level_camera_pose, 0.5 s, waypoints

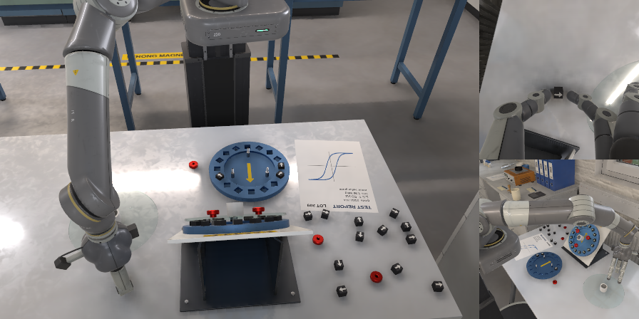R -270 830 492, -2 100 3, -50 -4 86, 28, tips 0 -27 176, 30 122 159, 0 25 178, -30 125 157. Base. Camera 1600, 0 69 73, 100 -1 0
R433707373498600503450496586028t500500500i500500500m500500500r500500500 B500500500

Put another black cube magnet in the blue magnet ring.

R432708373498600503450496586018t500506500i500504496m500494500
